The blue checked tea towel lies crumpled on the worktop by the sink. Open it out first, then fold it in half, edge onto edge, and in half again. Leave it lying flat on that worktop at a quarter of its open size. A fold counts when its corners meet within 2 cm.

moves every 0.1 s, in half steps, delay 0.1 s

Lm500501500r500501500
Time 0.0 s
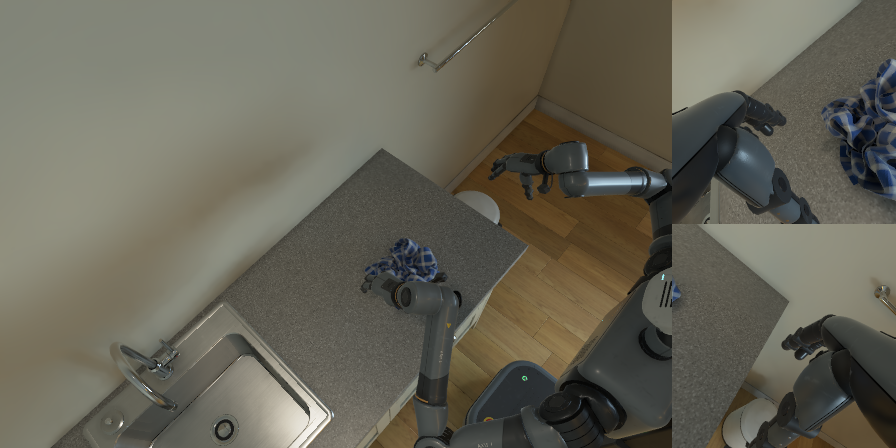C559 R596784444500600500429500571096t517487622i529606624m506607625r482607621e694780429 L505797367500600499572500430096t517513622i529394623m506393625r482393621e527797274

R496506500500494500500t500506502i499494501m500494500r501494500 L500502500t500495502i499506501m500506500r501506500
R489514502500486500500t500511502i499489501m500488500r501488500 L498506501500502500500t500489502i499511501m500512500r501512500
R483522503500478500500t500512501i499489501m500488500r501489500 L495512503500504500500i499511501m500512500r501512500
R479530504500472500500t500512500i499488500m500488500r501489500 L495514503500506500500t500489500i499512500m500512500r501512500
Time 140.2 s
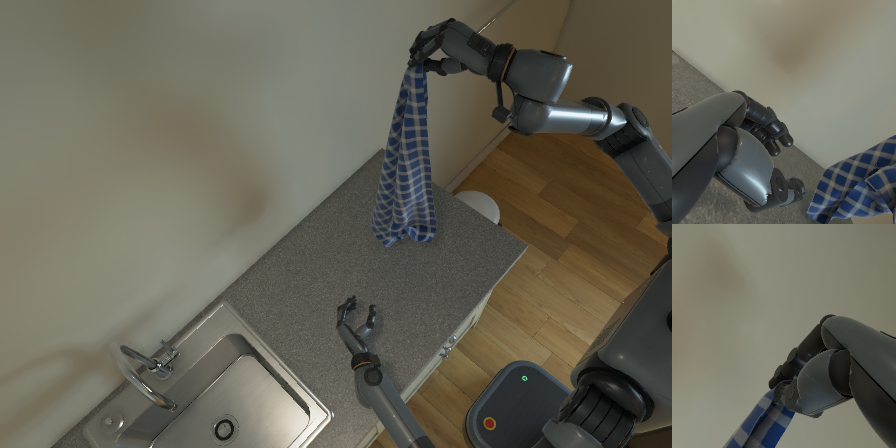C559 R522650425429558540450418528000t514539624i524548624m506551626r487548621e631704420 L487797361540514590591500459037t517479623i526427625m506427624r485427621e544771240

L503498501t500501500i500499500m500499500r500499500
R497498499501502502500 L511498503500494500500t500507500i501494500m500493500r499493500
R493498497501506502500 L519500504500486500500t500512500i501489500m500488500r499488500
R491498496501506502500 L524500504501482502500
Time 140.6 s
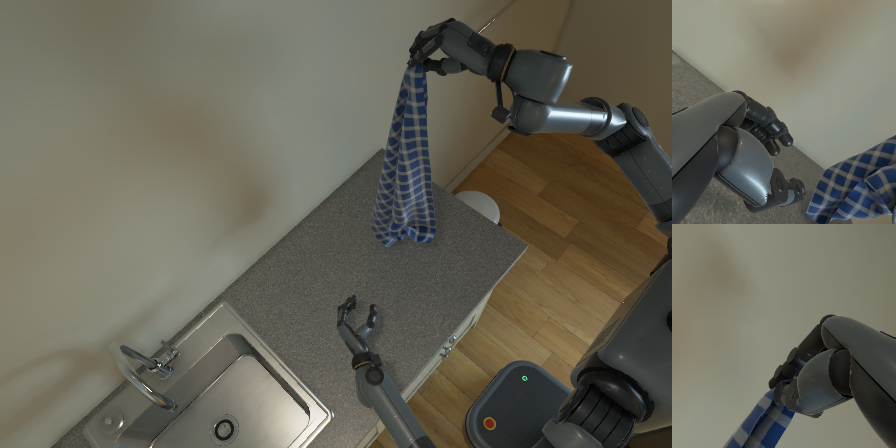C559 R522650426429557541450418528000t514539624i524548624m506551626r487548621e631704420 L488797361539514591592500461040t517481623i526425625m506424624r485425621e544771240

R490498495502506503500 L524498504503482501500m500495500
R490500495502506503500 L525498506502482499500
R489500497502508503500 L526500507500482500500
R489500497499508503500 L526498507500484500500e496482493
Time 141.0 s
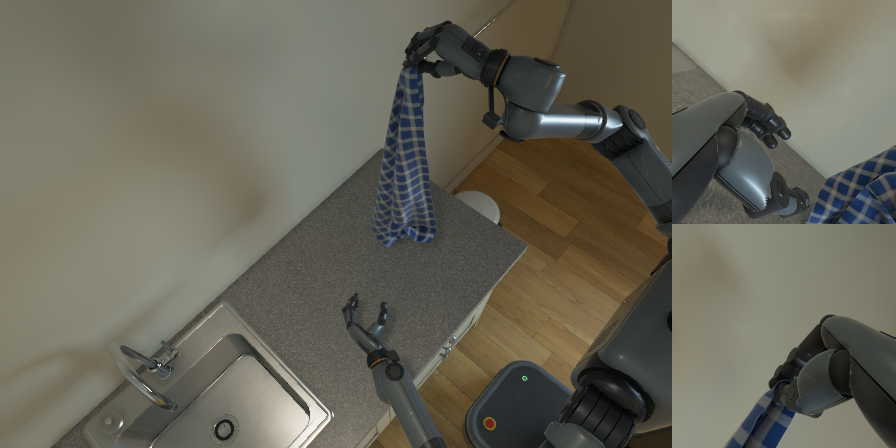C559 R520649425430556545453417530000t514539624i524548624m506551626r487548621e629704418 L492797362526513596597500474059t517491623i527416625m506415624r484415621e546768236

R489500497501506502500 L525498506502484499500e495486496
R491498496502506503500 L525498506502482499500e494490499
R491498496502508503500 L525500506500482500500e496496500
R491498496501508502500 L525500506500482500500e498502504
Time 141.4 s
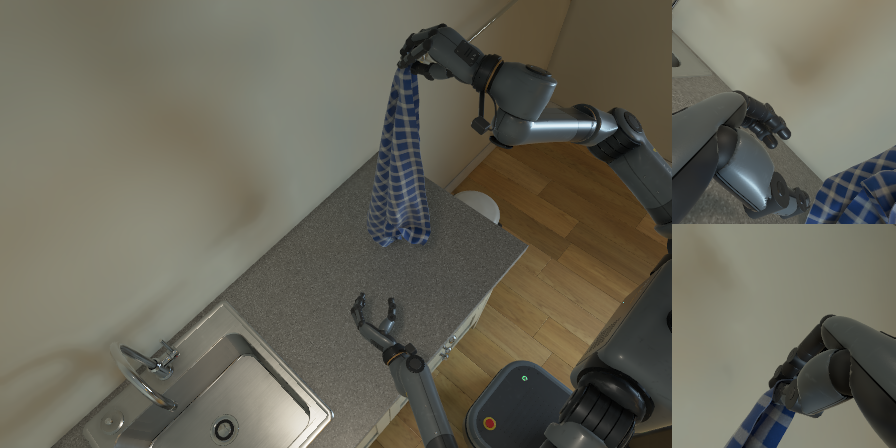C559 R517649425432554548455416531000t514539624i524548624m506551626r487548621e626703416 L496797364515513598599500485060t517491623i527416625m506415624r484415621e545765235

R489500497501506502500 L525500506502482499500e500508504
R489500497502506503500 L526498507503482501500
R489500497502508503500 L526498507501482502500
R491498496502508503500 L526500507500484500500
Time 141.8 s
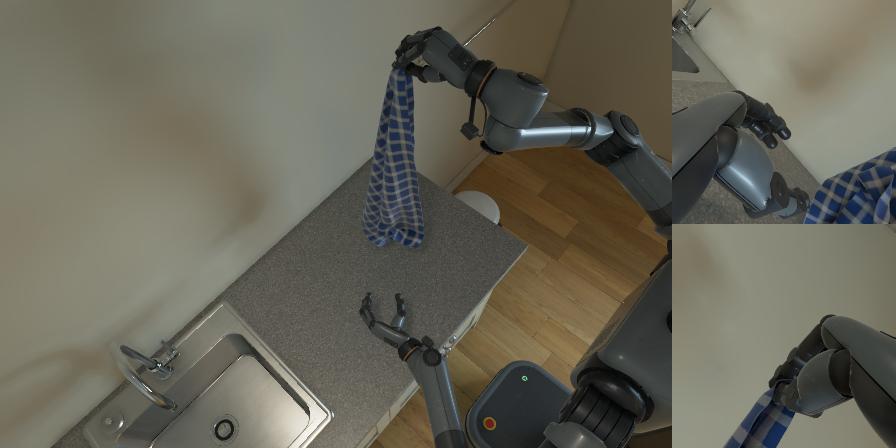C559 R515649424433553553459415533000t514539624i524548624m506551626r487548621e624702414 L502797365499512599600500501060t517491623i527416625m506415624r484415621e545767236

R491498496501508502500 L525500506500484500500
R491500496501506502500 L525500506502482499500
R489498497502506503500 L525498506502482499500
R489498497502506503500 L526500507500482500500
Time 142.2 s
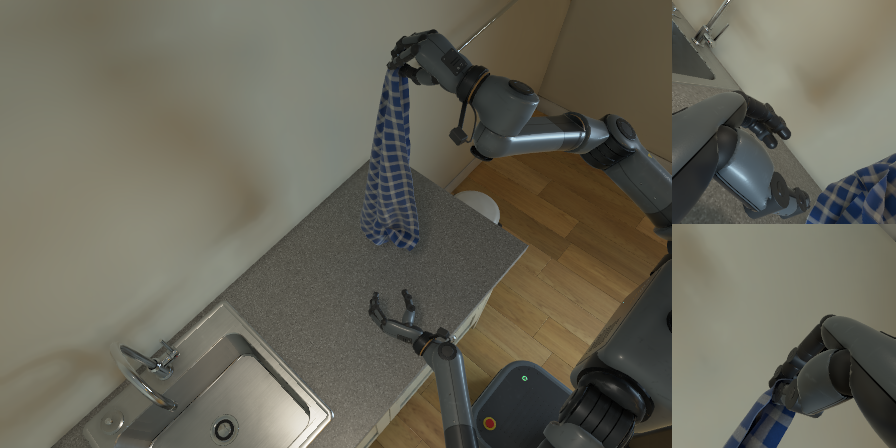C559 R512649423436551557462414534000t514539624i524548624m506551626r487548621e621702411 L507797366486511598599500514060t517491623i527416625m506415624r484415621e547773238

R489498497502508503500 L524498509500482500500e528548518
R491500496501508502500 L524498509502482499500
R491500496501508502500 L526500507502482499500
R491498496502506503500 L526500507501482502500
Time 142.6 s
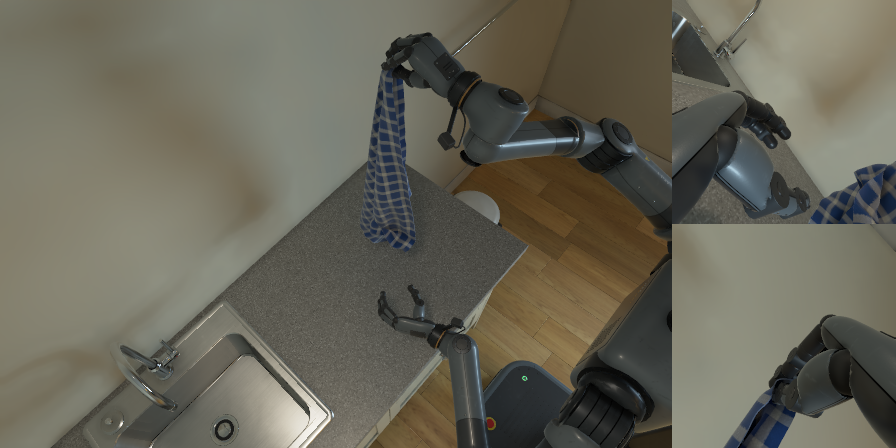C559 R510649423438549561465413535000t514539624i524548624m506551626r487548621e618701407 L511797368473511595596500528060t517491623i527416625m506415624r484415621e552782242

R489500497502506503500 L523500507501482502500
R490500499501506502500 L523500507502484499500
R492500498501506502500 L520498506502486499500
R496498498 L512498504500492500500
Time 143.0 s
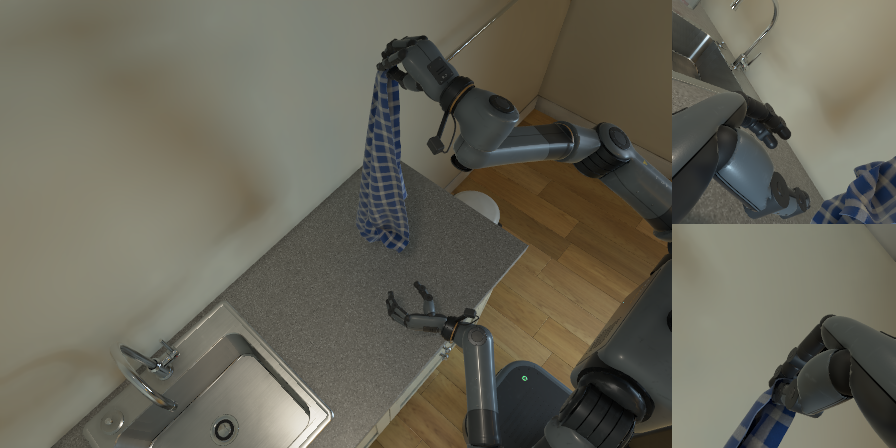C559 R508649423440548565468412536000t514539624i524548624m506551626r487548621e615700404 L516797369460511591592500540060t517491623i527416625m506415624r484415621e557791248

hold
hold
hold
hold
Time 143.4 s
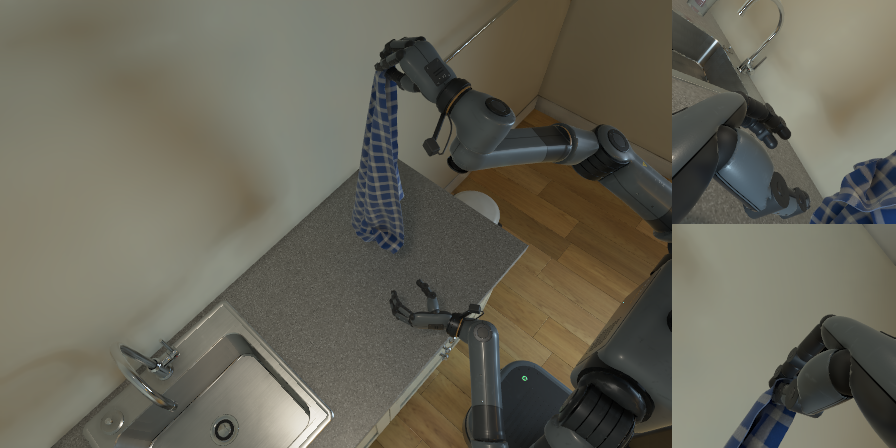C559 R507649422441547566470412536000t514539624i524548624m506551626r487548621e615700403 L518797370457511590590500543060t517491623i527416625m506415624r484415621e558793250

hold
hold
hold
hold
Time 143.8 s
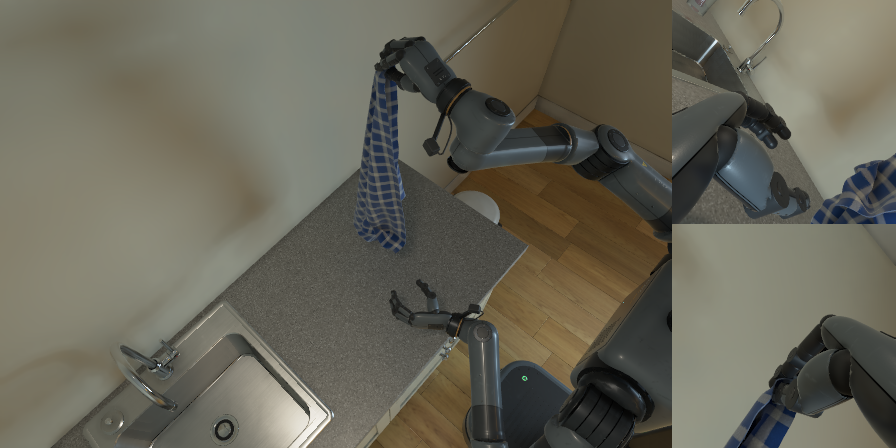C559 R507649422441547566469412536000t514539624i524548624m506551626r487548621e615700403 L518797370457511590590500543060t517491623i527416625m506415624r484415621e558793250

hold
hold
hold
hold
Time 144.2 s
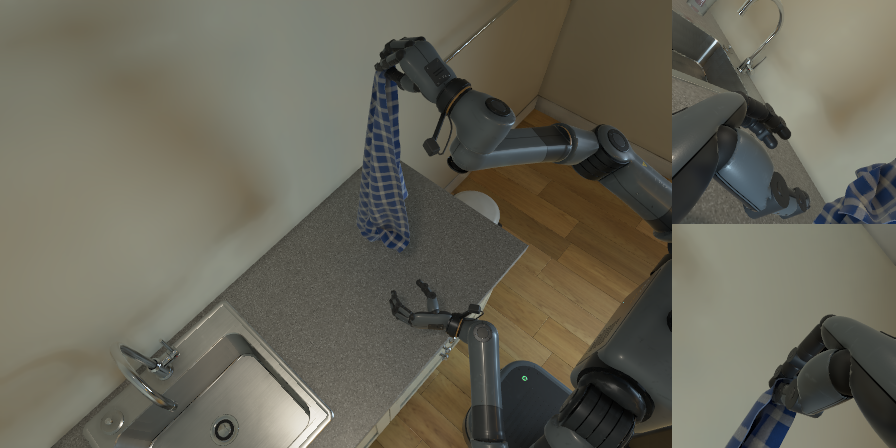C559 R507649422441547566469412536000t514539624i524548624m506551626r487548621e615700403 L518797370457511590590500543060t517491623i527416625m506415624r484415621e558793250

hold
hold
hold
hold
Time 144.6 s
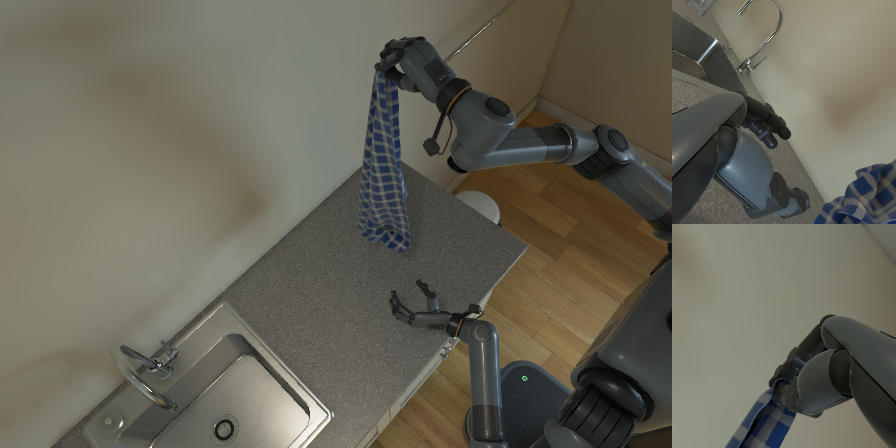C559 R507649422441547566470412536000t514539624i524548624m506551626r487548621e615700403 L518797370457511590590500543060t517491623i527416625m506415624r484415621e558793250

hold
hold
hold
hold
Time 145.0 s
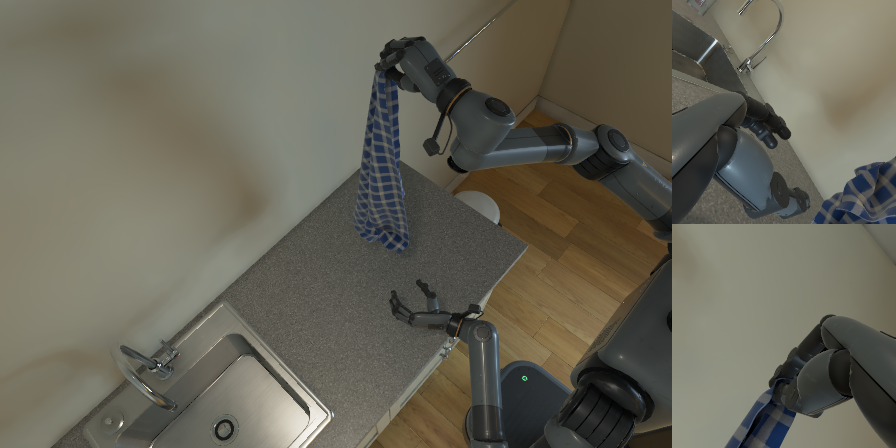C559 R507649422441547566470412536000t514539624i524548624m506551626r487548621e615700403 L518797370457511590590500543060t517491623i527416625m506415624r484415621e558793250

hold
hold
hold
hold
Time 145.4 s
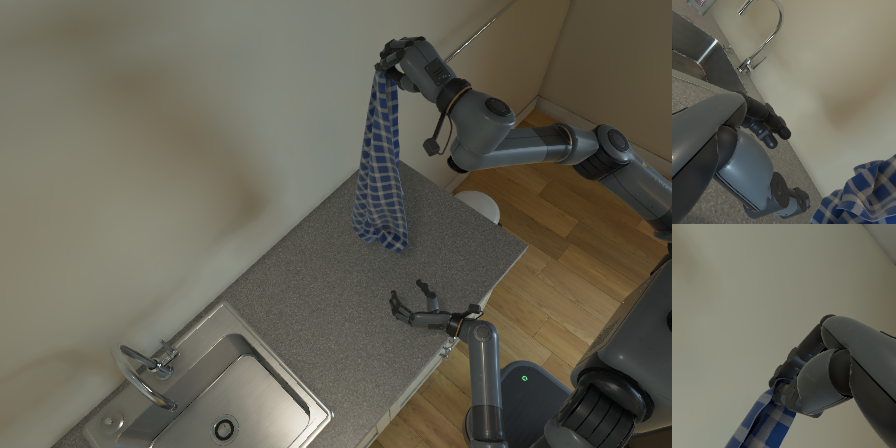C559 R507649422441547566470412536000t514539624i524548624m506551626r487548621e615700403 L518797370457511590590500543060t517491623i527416625m506415624r484415621e558793250

hold
hold
hold
hold
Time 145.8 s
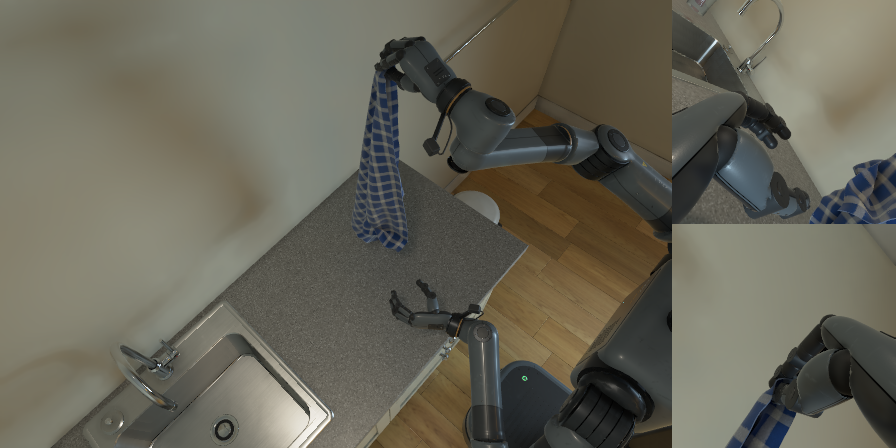C559 R507649422441547566469412536000t514539624i524548624m506551626r487548621e615700403 L518797370457511590590500543060t517491623i527416625m506415624r484415621e558793250

hold
hold
hold
hold
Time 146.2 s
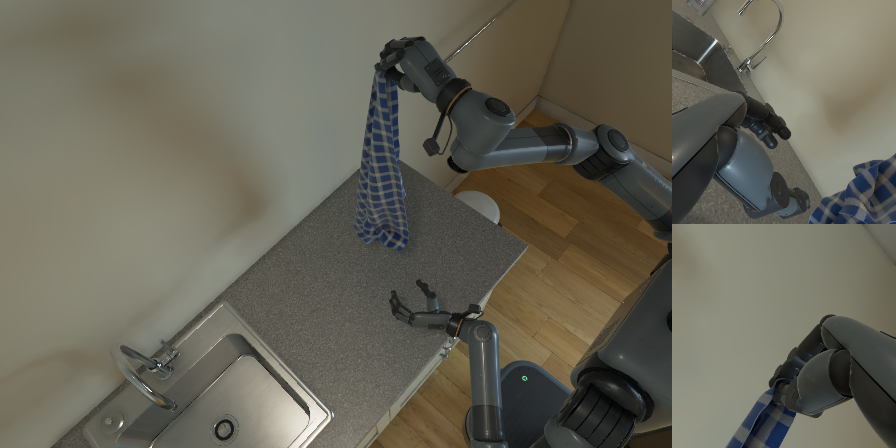C559 R507649422441547566469412536000t514539624i524548624m506551626r487548621e615700403 L518797370457511590590500543060t517491623i527416625m506415624r484415621e558793250

hold
hold
hold
hold
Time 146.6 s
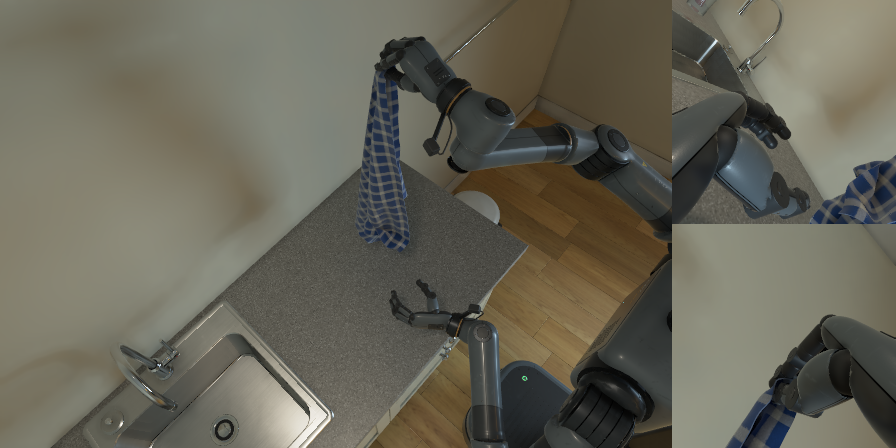C559 R507649422441547566469412536000t514539624i524548624m506551626r487548621e615700403 L518797370457511590590500543060t517491623i527416625m506415624r484415621e558793250

hold
hold
hold
hold
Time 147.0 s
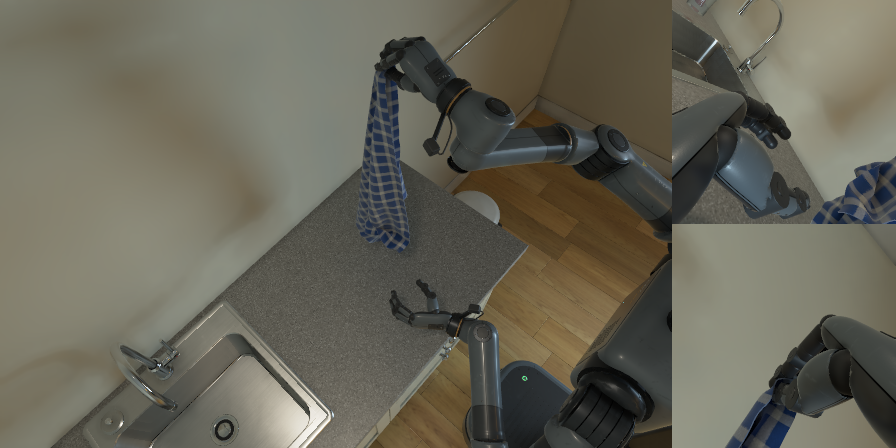C559 R507649422441547566469412536000t514539624i524548624m506551626r487548621e615700403 L518797370457511590590500543060t517491623i527416625m506415624r484415621e558793250

hold
hold
hold
hold
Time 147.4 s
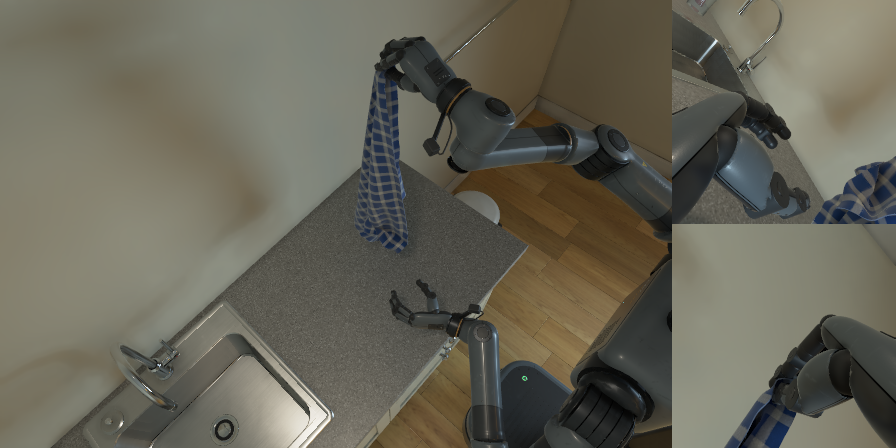C559 R507649422441547566470412536000t514539624i524548624m506551626r487548621e615700403 L518797370457511590590500543060t517491623i527416625m506415624r484415621e558793250

hold
hold
hold
L500498504500498500500r500501500
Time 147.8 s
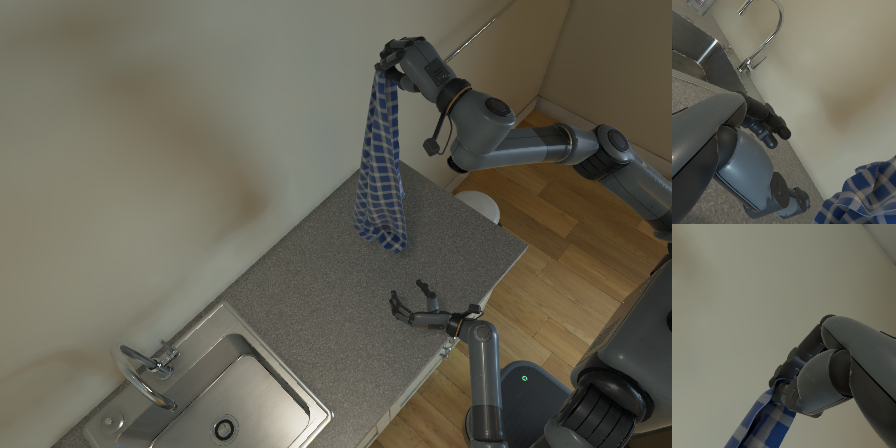C559 R507649422441547566470412536000t514539624i524548624m506551626r487548621e615700403 L518797370457511590590500543060t517491623i527416625m506415624r484415621e558793250

L504494526501490502500t500503500i500497500m500497500r500497500
L509490553503482501500
L515484580503476501500i500497500
L516482594504472502500
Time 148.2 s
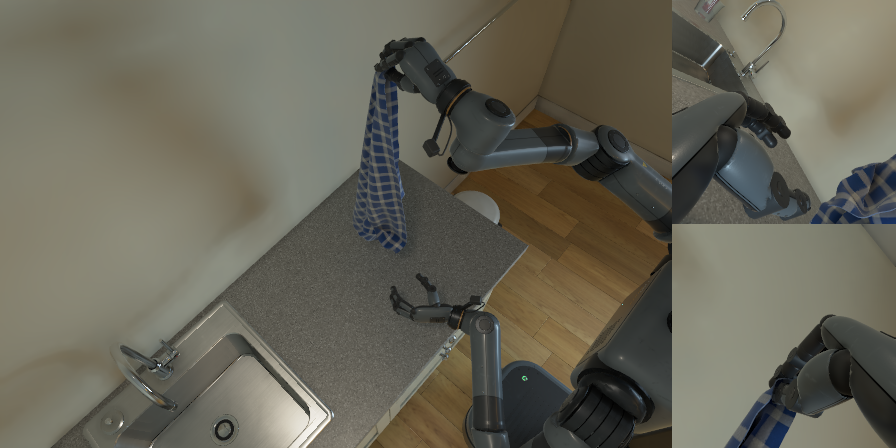C559 R507649422441547566469412536000t514539624i524548624m506551626r487548621e615700403 L518795375451509587587500550064t517493623i527413625m506413624r484413621e560798259

L511484585501476502500
L497490568500486500500e503504592
L482494551502494499500e492494564
L473498540e490492544
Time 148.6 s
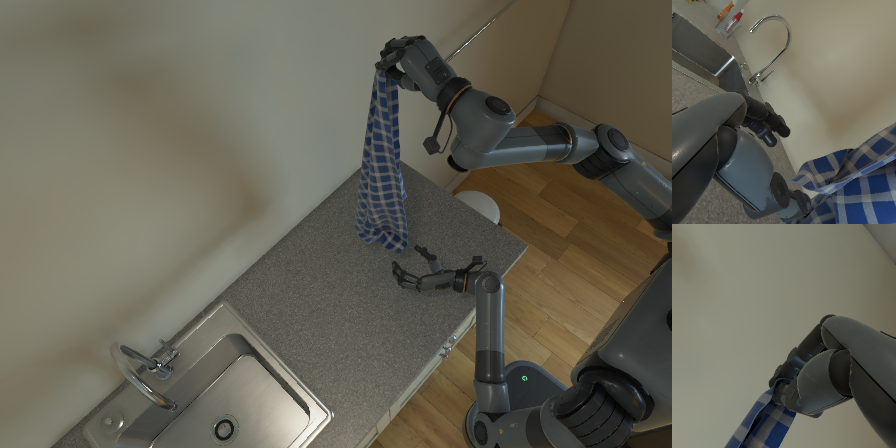C559 R507649423441547566470412536000t514539624i524548624m506551626r487548621e615700403 L519792393437507577577500563066t517494623i527412625m506412624r484412621e563804285

L471498537500500500500
L473500533
L485500521
hold
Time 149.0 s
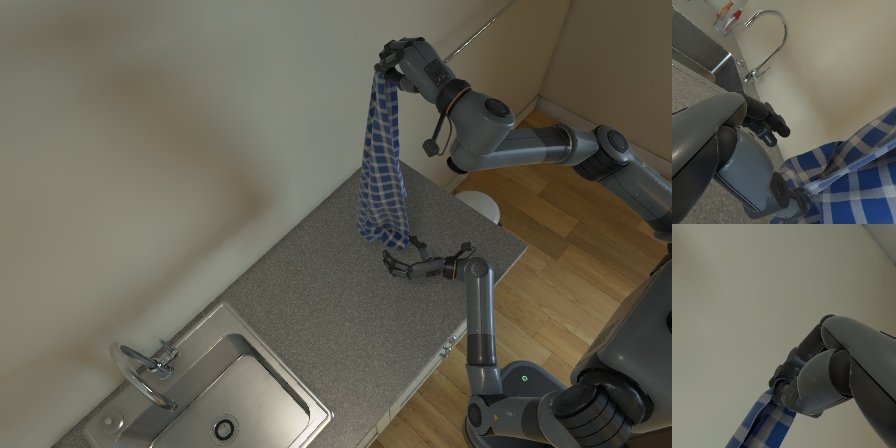C559 R507649422441547566469412536000t514539624i524548624m506551626r487548621e615700403 L512792401436507576577500564066t517494623i527412625m506412624r484412621e561802294

L499498498
hold
hold
hold
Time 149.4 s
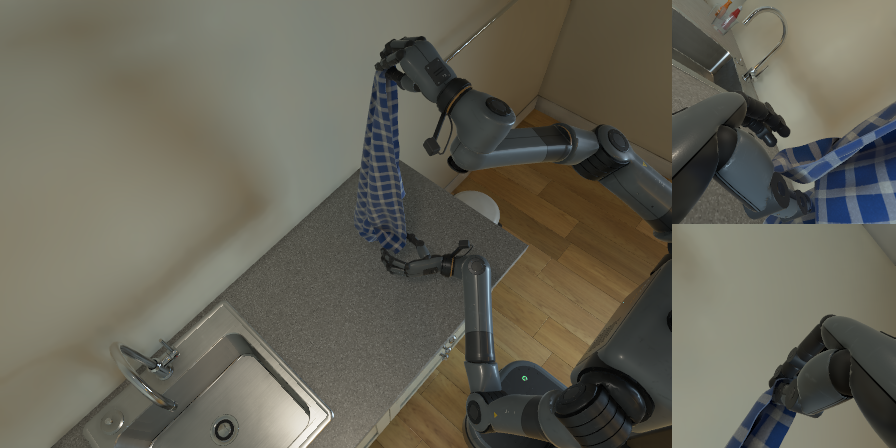C559 R507649422441547566470412536000t514539624i524548624m506551626r487548621e615700403 L512792402436507577577500564066t517494623i527412625m506412624r484412621e561801295

hold
hold
hold
hold
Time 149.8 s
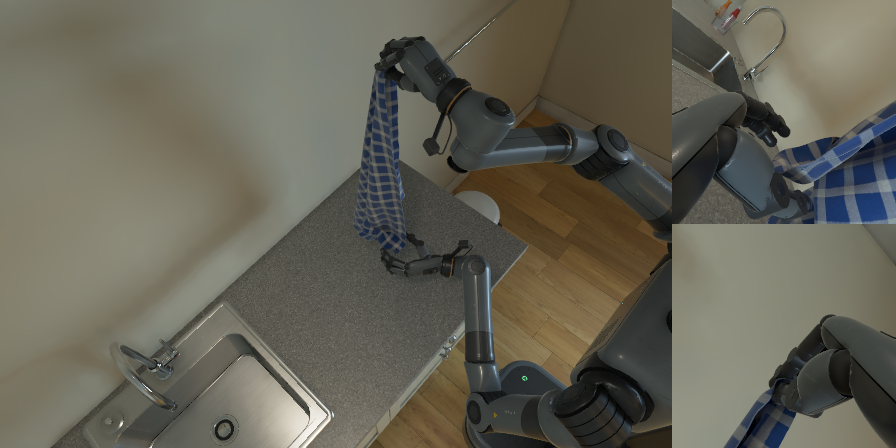C559 R507649423441547566470412536000t514539624i524548624m506551626r487548621e615700403 L512792402436507577577500564066t517494623i527412625m506412624r484412621e561801295

hold
hold
hold
hold
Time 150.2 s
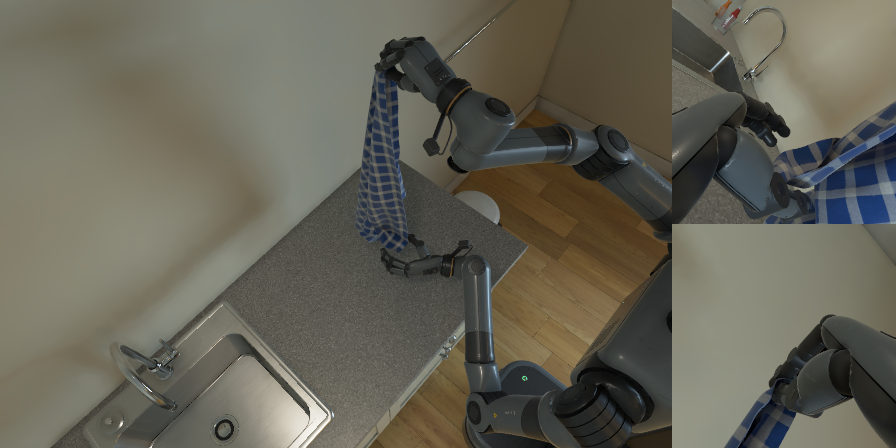C559 R507649422441547566469412536000t514539624i524548624m506551626r487548621e615700403 L512792402436507577577500564066t517494623i527412625m506412624r484412621e561801295

Lt500495500i500503500m500503500r500504500
Lt500494500i500505500m500505500r500505500
Lt500494500m500505500r500505500
Lt500495500i500505500m500505500r500505500
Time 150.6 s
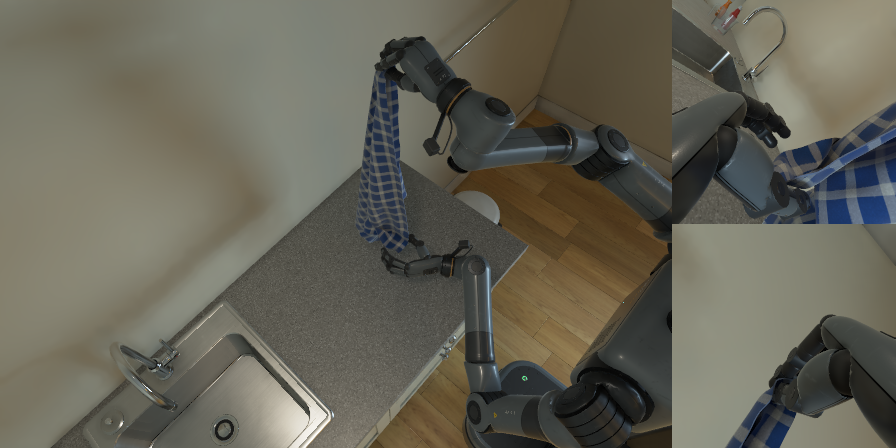C559 R507649422441547566470412536000t514539624i524548624m506551626r487548621e615700403 L512792402436507577577500564059t517491623i527415625m506415624r484415621e561801295

Lt500496500i500505500m500505500r500505500
Lt500496500i500505500m500505500r500505500
Lt500496500i500505500m500505500r500505500
Li500505500m500505500r500505500
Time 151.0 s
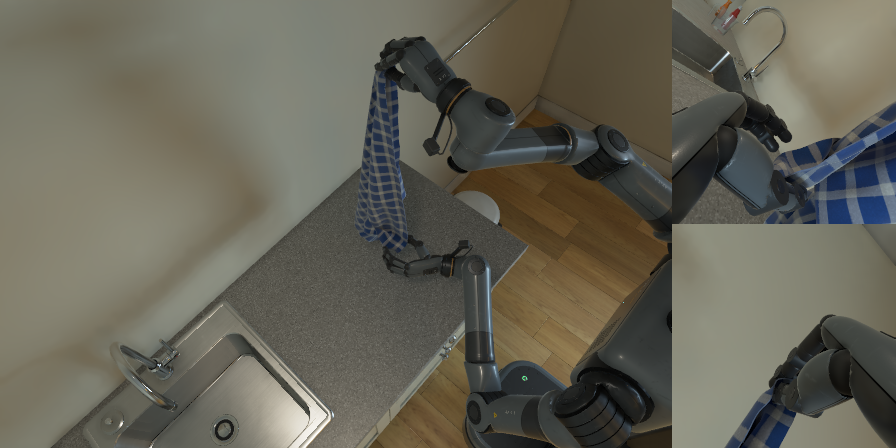C559 R507649423441547566470412536000t514539624i524548624m506551626r487548621e615700403 L512792402436507577577500564048t517485623i526421625m506421624r485421621e561801295

Lt500496500i500505500m500505500r500505500
Li500505500m500505500r500505500
Lt500496500i500505500m500505500r500505500
Lt500496500i500505500m500505500r500505500
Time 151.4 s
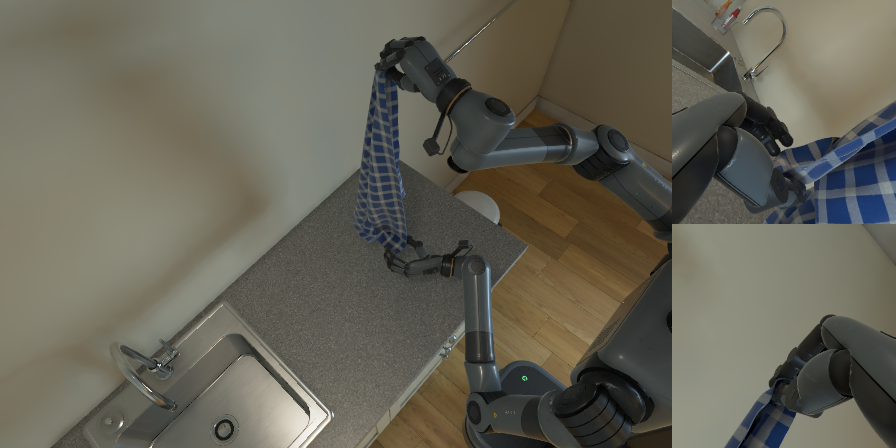C559 R507649422441547566470412536000t514539624i524548624m506551626r487548621e615700403 L512792402436507577577500564037t517481623i526427625m506427624r485427621e561801295

Lt500496500i500505500m500505500r500505500
Lt500496500i500505500m500505500r500505500
Lt500496500i500505500m500505500r500505500
Lt500496500i500505500m500505500r500505500
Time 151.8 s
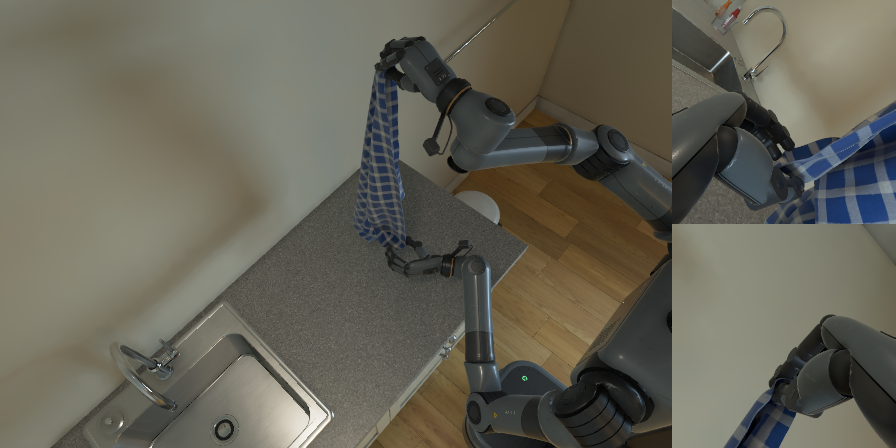C559 R507649422441547566470412536000t514539624i524548624m506551626r487548621e615700403 L512792402436507577577500564027t517477623i525433625m506434624r486434621e561801295

Lt500496500i499505500m500505500r500505500
Lt500496500i499505500m500505500r500505500
Lt500496500i499506500m500505500r500505500
Lt500495500i499506500m500505500r500505500
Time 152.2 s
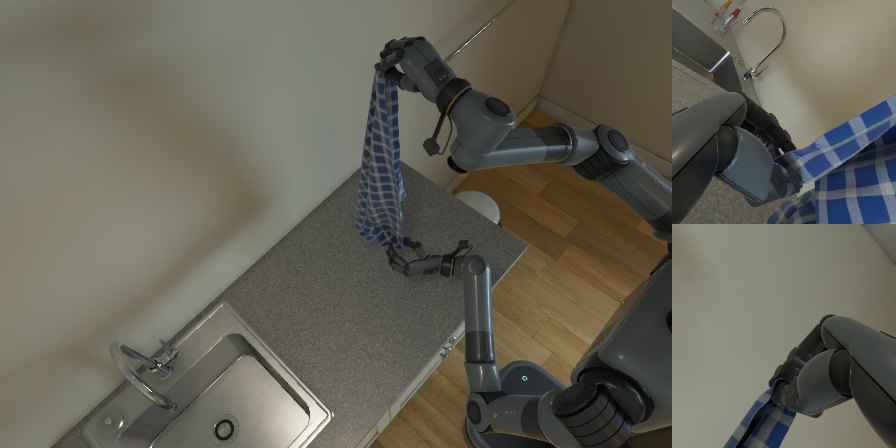C559 R507649422441547566470412536000t514539624i524548624m506551626r487548621e615700403 L512792402436507577577500564016t517472624i525439625m506440625r486440621e561801295

Lt500495500i499506500m500505500r500505500
Lt500495500i499506500m500505500r500505500
Lt500495500i499507499m500505500r500505500
Lt500495500i499506498m500505500r500505500
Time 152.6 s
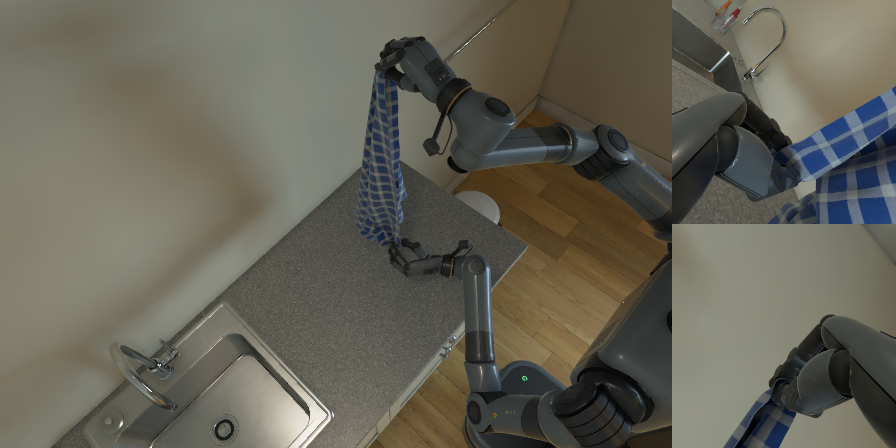C559 R507649422441547566470412536000t514539624i524548624m506551626r487548621e615700403 L512792402436507577577500564004t517466624i524446626m506446625r487446621e561801295

Lt500495500m500505500r500505500
Lt500493500
Lt500496499i500502500m500502499
Lt502483494i499510497m500506497
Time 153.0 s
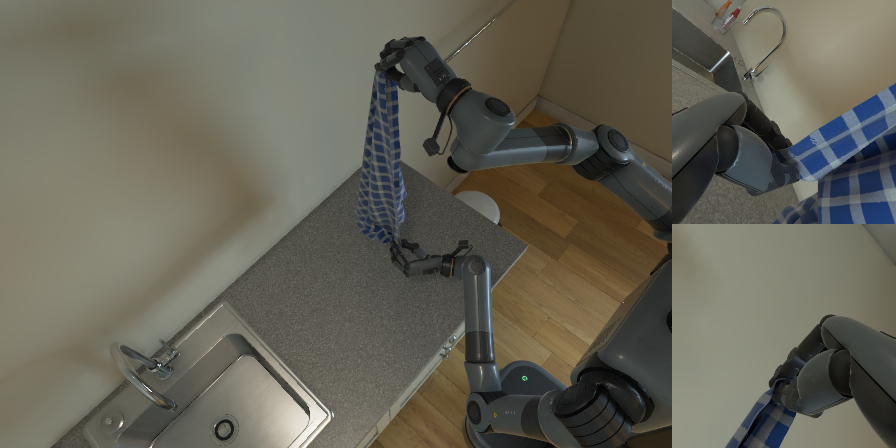C559 R507649422441547566470412536000t514539624i524548624m506551626r487548621e615700403 L512792402436507577577500564000t516464625i524449625m506450626r487452621e561801295

Lt504470487i499518492m500510494
Lt505463482i498522489m500512493
hold
Li498521490
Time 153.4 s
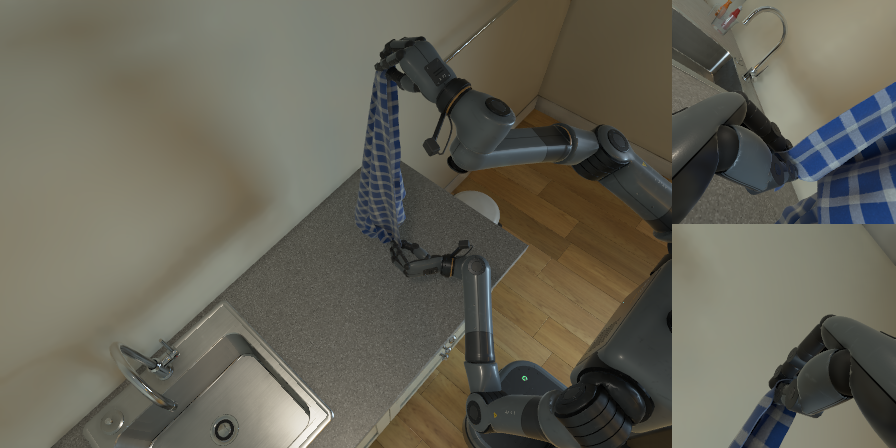C559 R507649422441547566469412536000t514539624i524548624m506551626r487548621e615700403 L512792402436507577577500564000t516462624i524450625m506451625r487452621e561801295

hold
hold
hold
hold
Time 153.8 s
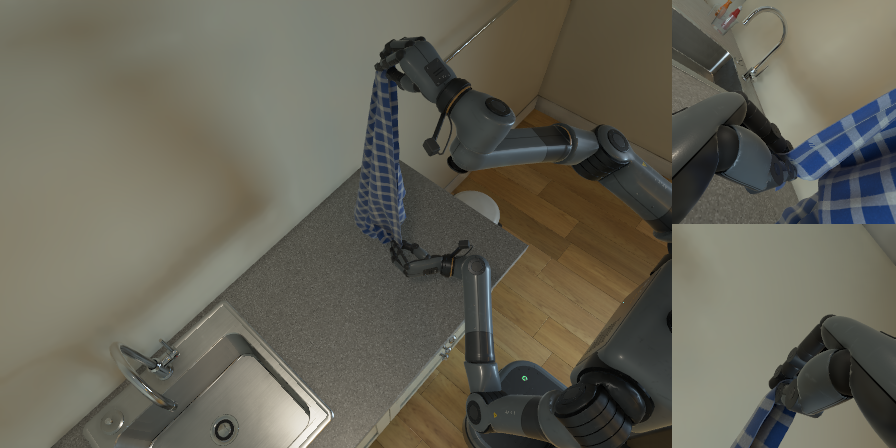C559 R507649422441547566469412536000t514539624i524548624m506551626r487548621e615700403 L512792402436507577577500564000t515462624i524450625m506451625r487452621e561801295

hold
hold
hold
hold
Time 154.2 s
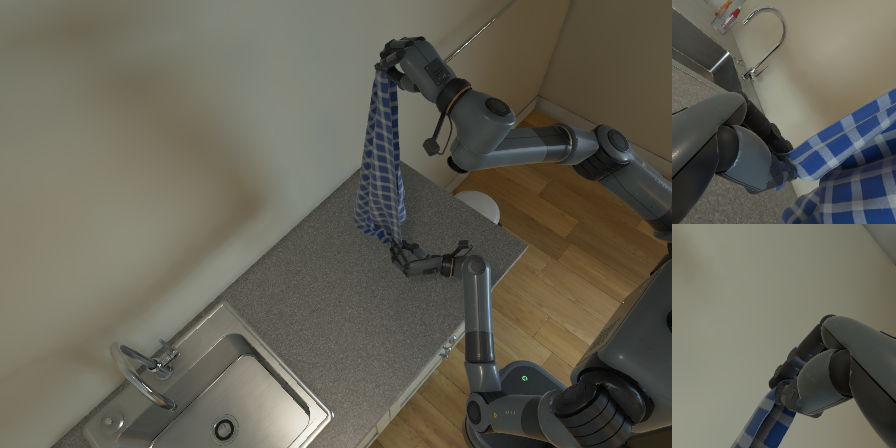C559 R507649422441547566469412536000t514539624i524548624m506551626r487548621e615700403 L512792402436507577577500564000t515462624i524450625m506451625r487452621e561801295

hold
hold
hold
hold
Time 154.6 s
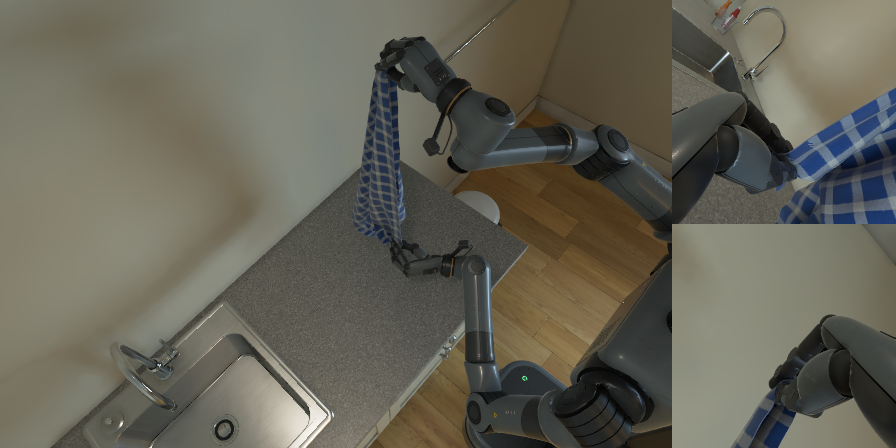C559 R507649422441547566469412536000t514539624i524548624m506551626r487548621e615700403 L512792402436507577577500564000t515462624i524450625m506451625r487452621e561801295

hold
hold
hold
hold
hold
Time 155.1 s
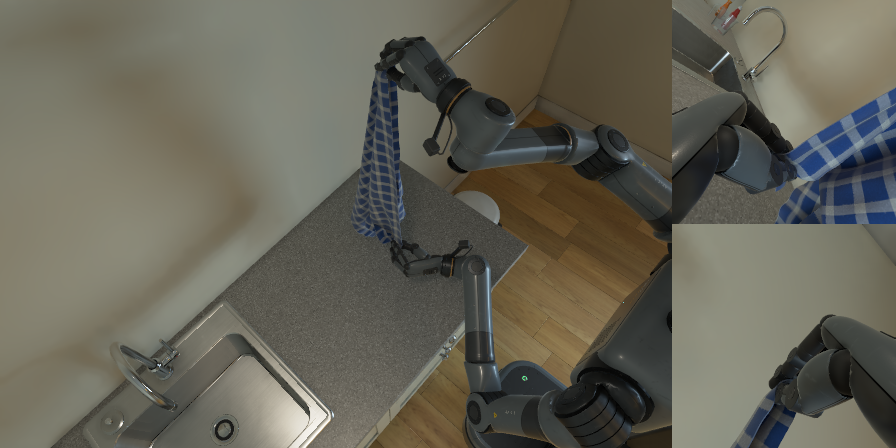C559 R507649422441547566469412536000t514539624i524548624m506551626r487548621e615700403 L512792402436507577577500564000t515461624i524450625m506451625r487452621e561801295

hold
hold
hold
hold
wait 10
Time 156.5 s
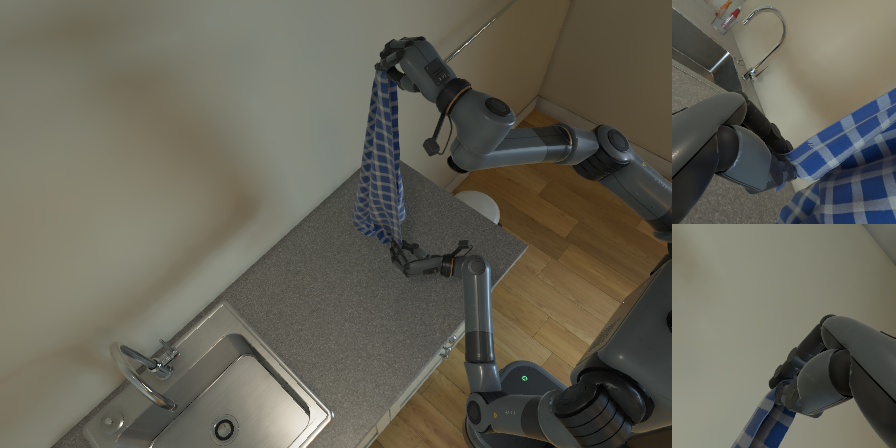C559 R507649422441547566469412536000t514539624i524548624m506551626r487548621e615700403 L512792402436507577577500564000t515461624i524450625m506451625r487452621e561801295

hold
hold
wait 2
R503502501497500499500 L493498493498508501500
R505504504 L485496483498518501500
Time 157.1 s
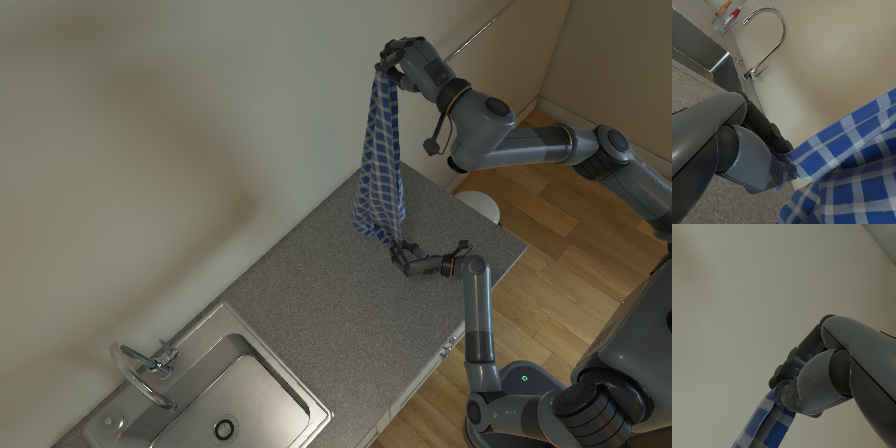C559 R507649423441547566469412536000t514539624i524548624m506551626r487548621e615700403 L512792402437507577577500563000t515461624i524450625m506451625r487452621e561801295

R506506506498500497500 L476494473497526502500
R507508507497502495500 L470490467496532505500
R510510508495502496500 L469490465496536505500
R510510508495500496500 L467488466495536503500
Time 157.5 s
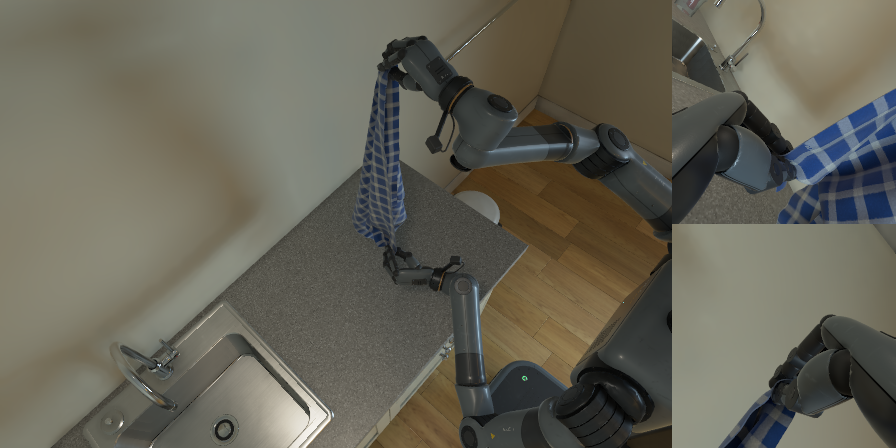C559 R509651424443550565467414538000t514539624i524548624m506551626r487548621e615700404 L507791397454508588589503546000t515461624i524450625m506451625r487453621e555799282

R511510510494500494500 L468488468495536503500e449446419
R510510513494502494500 L468488468495536503500
R509508511495502496500 L468488468495536503500
R510508508495500496500 L468490468495536503500
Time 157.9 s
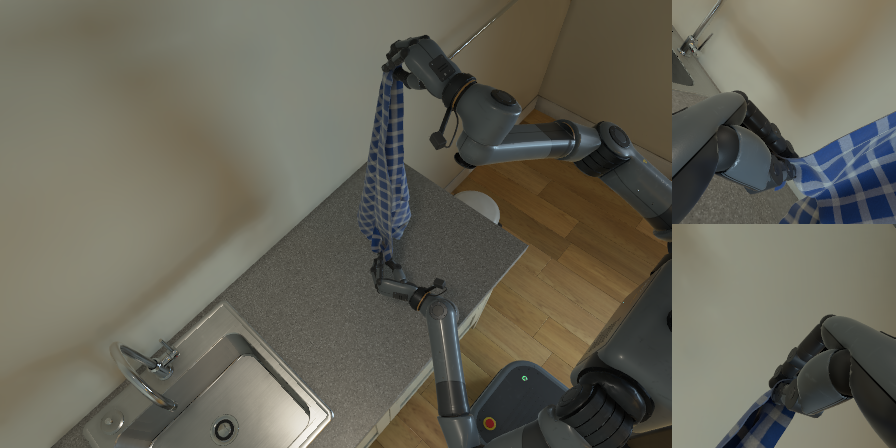C559 R511653426445555563464416542000t514539624i524549624m506551626r487548621e616701406 L501788390478511597598507521000t515461624i524450625m506450625r487453621e545789263

R510508508495500496500 L468488471495536503500
R511508510497500495500 L469484472496536505500e455402458
R509510511496500493500 L467484473496536505500e457396465
R510510513494500494500 L467484473493534504500e469408477
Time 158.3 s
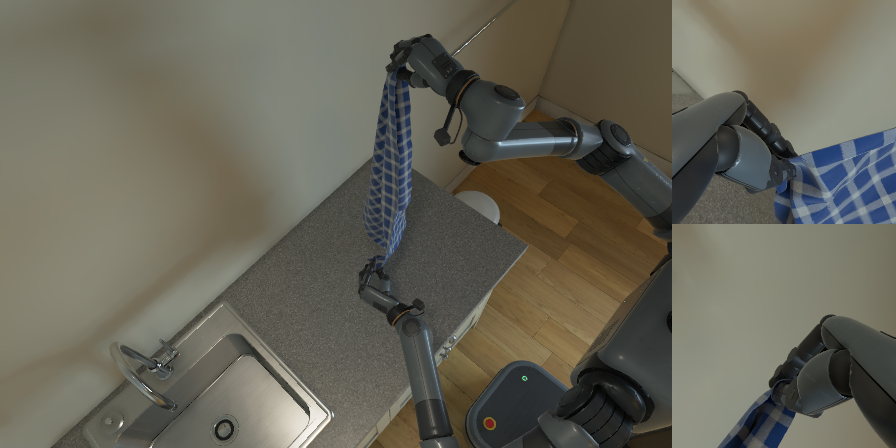C559 R513655428447559561461419544000t514539624i524549624m506551626r487548621e618702408 L495786384505514599599510494000t515460623i524451625m506450625r487453621e536771251

R515514517495500496500 L466478472489532505500e475408483
R520518521495500496500 L464472473484528508500
R526524531495498496500e527512532 L463464474479524511500
R533528538495496496500 L463458474473520514500
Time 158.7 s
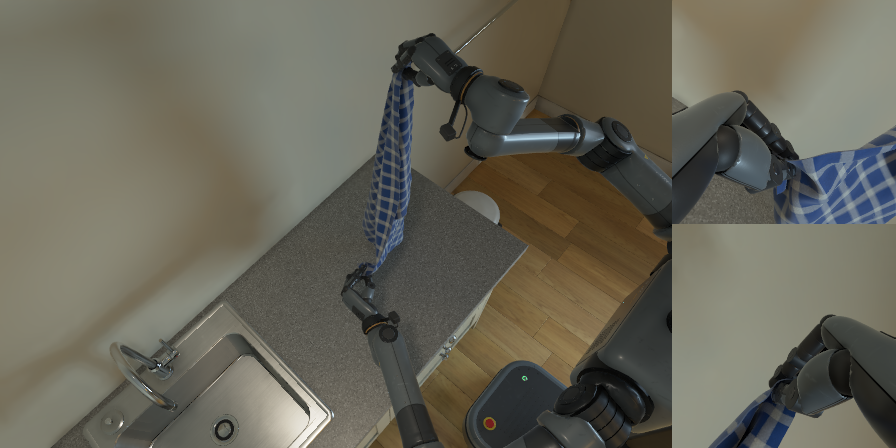C559 R516659432449563559458422547000t514539624i524549624m506551626r487548621e620703411 L488781378526524594595512471000t515459623i524450625m506450625r487453621e530751247

R535530542495496496500 L463452474472516515500
R535530542494496494500 L461450475472514515500t506468484e498394513
R532530539494496494500 L459448476472516515500e503420512
R529532536495496496500 L459448476472516515500e504448510
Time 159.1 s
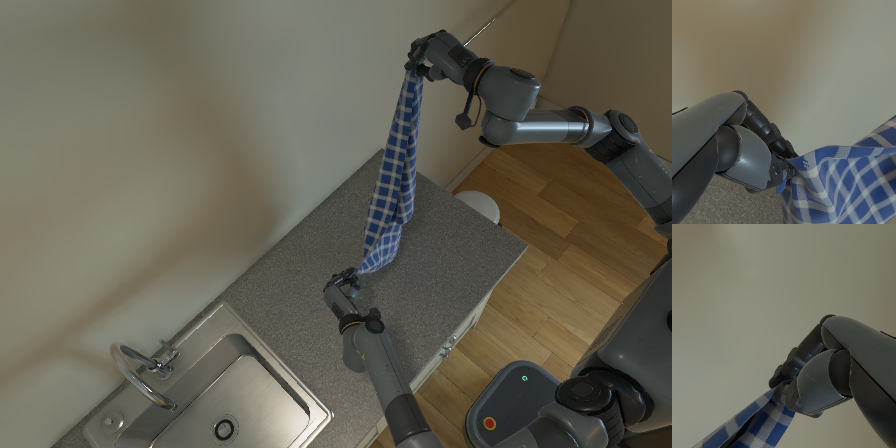C559 R523666441449566555454425548000t514539624i524549624m506551626r487548621e627708419 L480771372533545583589514456000t515459623i524450625m506450625r487453621e528727249

R527534535495496496500 L457446477471516518500
R525538536494496494500 L459446483471516518500
R522540536493496493500 L458444489474512519500
R521546537492496491500 L456442494476508522500
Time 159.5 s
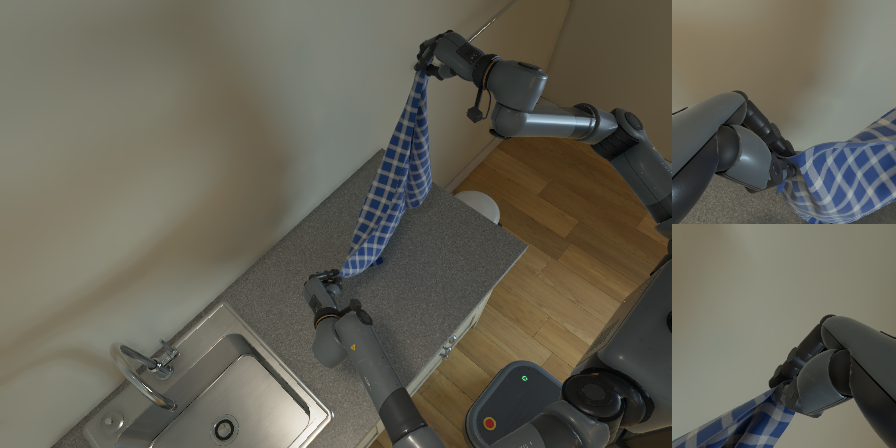C559 R529674448450570550450429549000t514539624i524549624m506551626r487548621e634714425 L471760366536565567581513444000t515459623i524450625m506450625r487453621e528719252

R517552534489496490500 L456440497479504527500
R512556535487498487500e522516512 L454438498481500531500
R508560532487498487500e518514510 L452434502482498532500
R505562530487498487500e514518508 L449434506482498532500
